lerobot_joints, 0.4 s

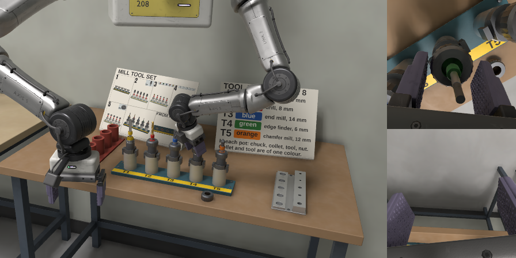R joints 56 46 -89 92 64 -67 66, 481 -270 240, 1 0 -100, -25 -97 0, 94. L joints 39 18 -128 112 40 -89 50, 73 129 141, -13 38 -92, 94 34 0, 50. Torso joints 702. Base. Camera 1295 -259 736, -89 27 -38, 27 96 6
{"right_j1.pos": 55.6, "right_j2.pos": 46.1, "right_j3.pos": -89.5, "right_j4.pos": 92.0, "right_j5.pos": 63.8, "right_j6.pos": -67.0, "right_j7.pos": 65.8, "right_grip.pos": 100, "left_j1.pos": 39.1, "left_j2.pos": 17.8, "left_j3.pos": -128.5, "left_j4.pos": 111.5, "left_j5.pos": 39.6, "left_j6.pos": -89.4, "left_j7.pos": 50.2, "left_grip.pos": 53, "t1.pos": 701.9, "forward.pos": 0.0, "left.pos": 0.0, "turn_left.pos": 0.0}

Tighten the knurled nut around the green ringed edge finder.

{"right_j1.pos": 55.6, "right_j2.pos": 46.1, "right_j3.pos": -89.5, "right_j4.pos": 92.0, "right_j5.pos": 63.8, "right_j6.pos": -67.0, "right_j7.pos": 65.8, "right_grip.pos": 100, "left_j1.pos": 36.3, "left_j2.pos": 24.3, "left_j3.pos": -120.7, "left_j4.pos": 111.9, "left_j5.pos": 42.2, "left_j6.pos": -84.9, "left_j7.pos": 62.0, "left_grip.pos": 53, "t1.pos": 702.1, "forward.pos": -0.1, "left.pos": -0.1, "turn_left.pos": 0.0}
